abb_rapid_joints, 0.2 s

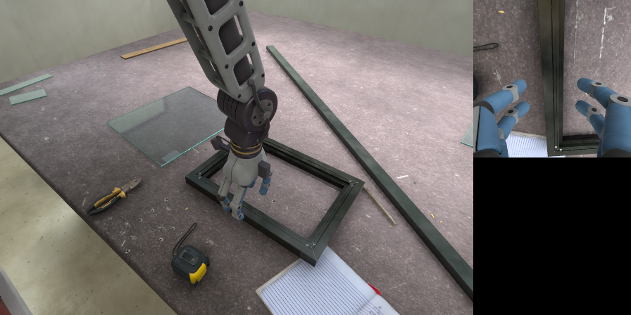R joints 13 41 114 1 22 -13, 748 -112 66, 4 0 -100, 100 0 4, 70, tips 18 -43 146, 18 43 147, -18 43 147, -18 -43 147. Torso joints 473. Camera 414 -342 549, 59 46 -67, 62 -78 1
MoveAbsJ [12.8,41.5,114.5,0.7,21.9,-13.2], vmax, fine, tool0;
g_MoveTo 70.3;
Set_thumb [18.4,-43.2,146.4];
Set_index [18.4,43.2,146.8];
Set_middle [-18.4,43.2,146.8];
Set_ring [-18.4,-43.2,146.7];
Set_torso [473.1];

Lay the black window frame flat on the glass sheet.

MoveAbsJ [12.7,44.1,114.4,0.8,19.3,-13.2], vmax, fine, tool0;
g_MoveTo 69.9;
Set_thumb [18.4,-42.3,146.4];
Set_index [18.4,42.4,146.8];
Set_middle [-18.4,42.4,146.8];
Set_ring [-18.4,-42.4,146.7];
